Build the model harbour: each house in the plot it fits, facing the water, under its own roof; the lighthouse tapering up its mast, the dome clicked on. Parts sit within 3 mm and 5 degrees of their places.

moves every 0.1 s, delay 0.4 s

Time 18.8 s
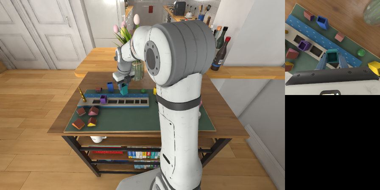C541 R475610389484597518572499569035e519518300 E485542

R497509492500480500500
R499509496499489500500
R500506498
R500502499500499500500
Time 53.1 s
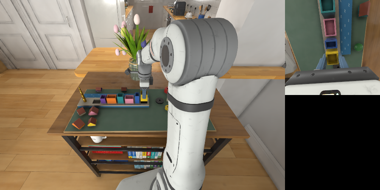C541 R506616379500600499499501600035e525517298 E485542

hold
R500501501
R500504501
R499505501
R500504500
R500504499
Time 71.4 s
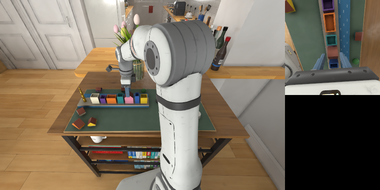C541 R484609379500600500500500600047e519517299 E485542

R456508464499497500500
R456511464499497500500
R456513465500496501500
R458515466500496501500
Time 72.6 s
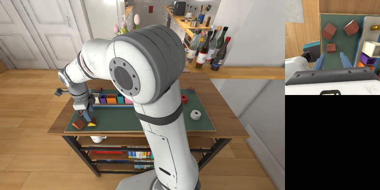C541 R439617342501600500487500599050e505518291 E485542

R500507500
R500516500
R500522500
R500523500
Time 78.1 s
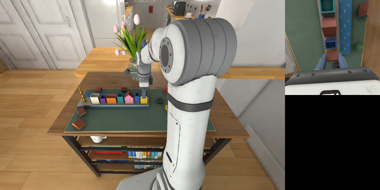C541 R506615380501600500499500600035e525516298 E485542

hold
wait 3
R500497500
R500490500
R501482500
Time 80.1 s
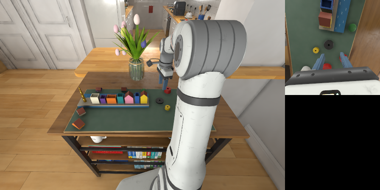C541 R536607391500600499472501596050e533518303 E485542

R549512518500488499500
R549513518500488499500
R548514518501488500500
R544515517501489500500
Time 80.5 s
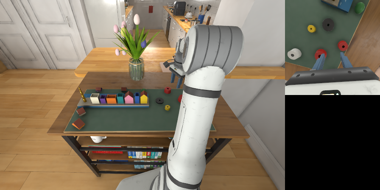C541 R557610399500600499455500589050e540522313 E485542

R536515513500491499500
R523514508500494499500
R511510504
R504504501
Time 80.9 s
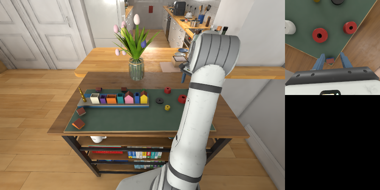C541 R578616407500600499440501580050e550529323 E485542

hold
hold
hold
hold
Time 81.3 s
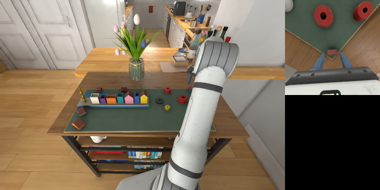C541 R588622411500600499432501574050e555535329 E485542

R500508500
R500516500
R500518500
R500514500500499500477
R499509500
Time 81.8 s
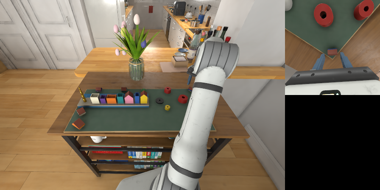C541 R589622411501600499432501574050e556535329 E485542

R500504500
R500501500
hold
hold
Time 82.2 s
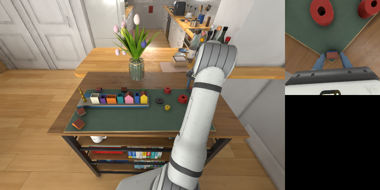C541 R589629411500600499432501573050e556536331 E485542

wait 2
R500491500500500500490
R498482499500501500500
R488477496500503500500
R476477492500505500500
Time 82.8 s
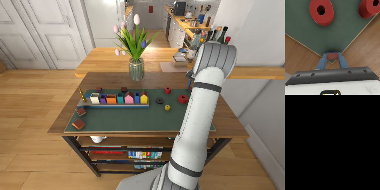C541 R589629411500600499432501573035e556537331 E485542

R462478487500508500500
R453480484500511500500
R449482483500512500500
R448484482500512501500
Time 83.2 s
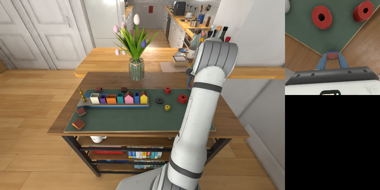C541 R585622410501600499434501575035e555534329 E485542

R447486482500512501500
R447486482499512501500
R446487483499512501500
R446488483500512501500
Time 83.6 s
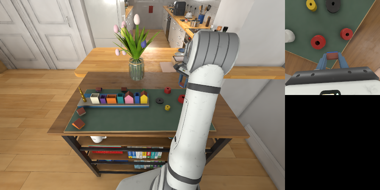C541 R566614403501600500447501585035e545526319 E485542

R446489482500512500500
R447490482500512500500
R447491482499512501500
R446492482499512501500
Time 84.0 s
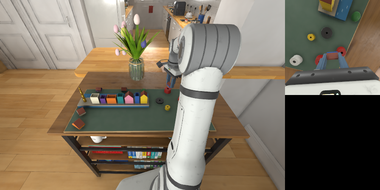C541 R543609395501600499463501593035e536520309 E485542

R446494482500512501500
R447496483500512501500
R454500485500511501500
R464505488500508501500
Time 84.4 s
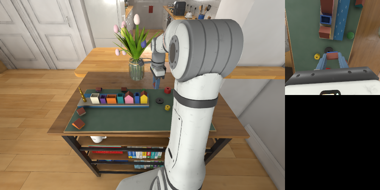C541 R523605389501600500477501597035e530517301 E485542

R479512493500505501500
R491515497
R498511500499500500500
hold
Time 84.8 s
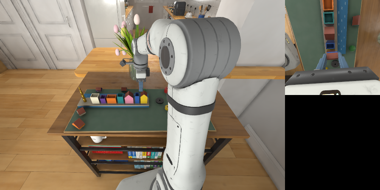C541 R500604381501600500496500600035e525516296 E485542

hold
hold
hold
hold
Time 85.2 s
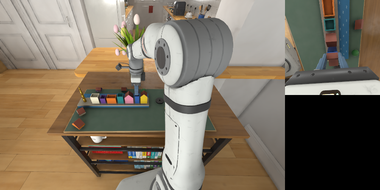C541 R496609379500600499499501600035e523516297 E485542

R501501499
R501503499
R500505500
R500505500500501500500
R500505500
R500504500
R500505500
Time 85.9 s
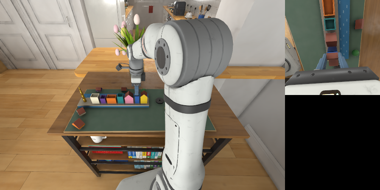C541 R496609379500600500499500600035e523516297 E485542

R500505500
hold
R500500500
hold
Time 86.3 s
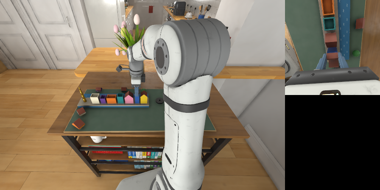C541 R496611379500600500500500600035e523517298 E485542

hold
hold
hold
hold
R500500500500500500514
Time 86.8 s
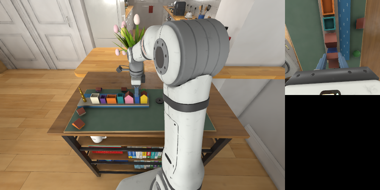C541 R496612379500600500500500600035e523517298 E485542

R500500500500500500512
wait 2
R500497500
R500489500
R499482501500501500500
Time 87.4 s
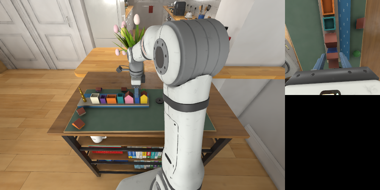C541 R496612379500600500500500600047e523517298 E485542

R498479503500505500500
R494482508500512500503
R487491516500524500500
R482500523500534500500
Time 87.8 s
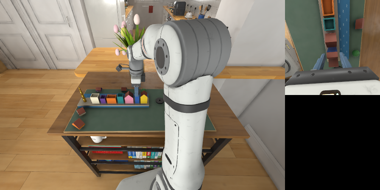C541 R496609379500600500500500600047e523516298 E485542

R479508527500539500500
R478511527500541500500
R478513528500542500500
R478515528500542500500
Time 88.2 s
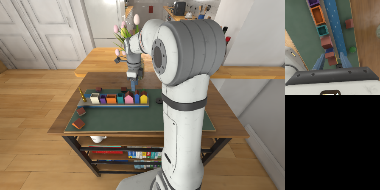C541 R492603384500600500525500597050e522517299 E485542

R479517528501542500500
R479519527501541500500
R481520524500537501500
R484520520500531501500
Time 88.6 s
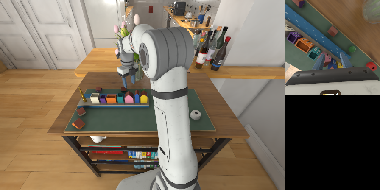C541 R483608396501600500576499565050e516522312 E485542

R490517513501520500500
R494512506501511500500
R498506502
hold
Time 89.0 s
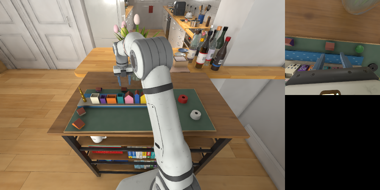C541 R474616407501600500599499514050e509531324 E485542

hold
hold
R500506500
R500512500
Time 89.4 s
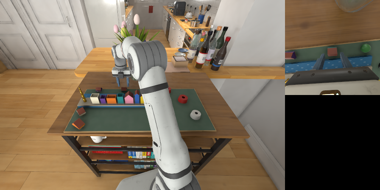C541 R472621410501600500600499499050e507534328 E485542

R500517499
R500517500
R500513500
R500508500500500500478
hold
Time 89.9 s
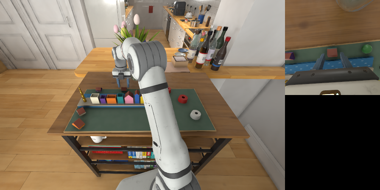C541 R472623410501600500600499499050e507535329 E485542

R500501499
hold
hold
R500501500
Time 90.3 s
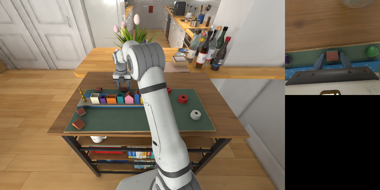C541 R472629410501600500600499499050e506536330 E485542

hold
R500501500500500500490
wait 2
R500491500
R500481499500502500500
R500471491500513500500
R500467482500526500500
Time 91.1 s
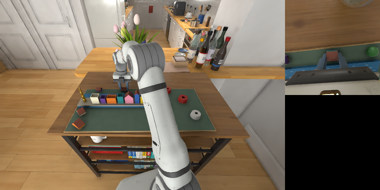C541 R472629410501600501600499499035e506536330 E485542

R499469474500536500500
R499474471500542500500
R499479469500544500500
R500481469500545500500
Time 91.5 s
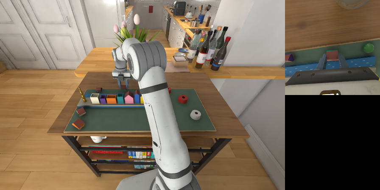C541 R472622408501600501600499491035e507534327 E485542

R500484469499545500500
R499488470499544500500
R499494473500540500500
R500499477500535500500
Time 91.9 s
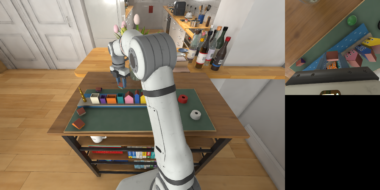C541 R472611397501600501578499438035e510526316 E485542

R500506484500524500500
R500511491500514500500
R500509496500506500500
hold
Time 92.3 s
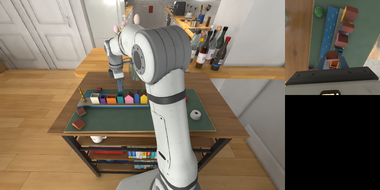C541 R472606384502600501526500403035e513521306 E485542

hold
hold
R500501500
R500503500
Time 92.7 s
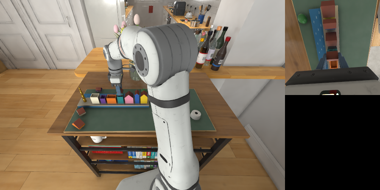C541 R472609379502600500501500400035e514519303 E485542

R500505500
R500506500
R500506500
R500506500
R500505500
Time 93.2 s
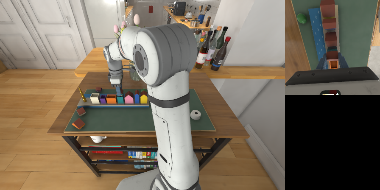C541 R472610379502600500502500400035e513519303 E485542

hold
R500500500
hold
hold
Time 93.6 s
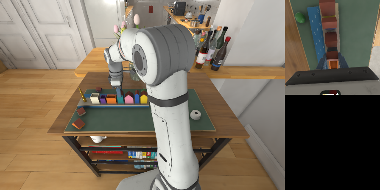C541 R472613379502600500502500400035e513520304 E485542

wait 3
R500500500500500500514
R500500500500500500512
hold
hold
R500497500
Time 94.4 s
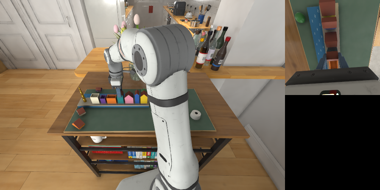C541 R472613379502600500502500400035e513520304 E485542

R500490500
R499482500
R497477502500498500500
R492478506500492500503
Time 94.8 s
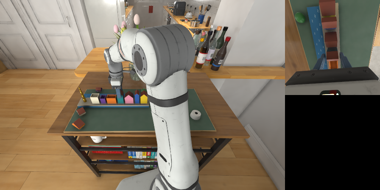C541 R472613379502600500502500400047e513520304 E485542

R481487514500481500500
R470498521500470500500
R462508527499463500500
R459512529499459500500
